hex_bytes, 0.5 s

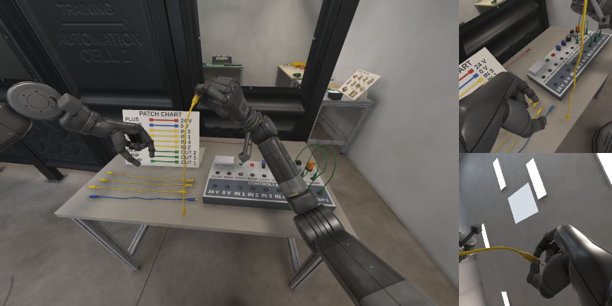R -80 105 375, -93 -28 22, 7 -75 -66, 0, tips 17 35 106, 19 56 108, 6 45 63, -10 43 56, -22 42 51. L -248 282 344, 29 94 -18, -53 0 -85, 17, tips 15 -25 124, 15 -69 125, 6 -44 74, -10 -40 66, -21 -39 60. Base. Head 0 34. Camera 1383, 0 61 79, 100 0 0

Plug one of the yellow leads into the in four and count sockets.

5B987672A8CC66482CFFF800800800800800800800800800800800800800800800800800800800800800D32800800800800800800800800800800800800800800800800800800800800
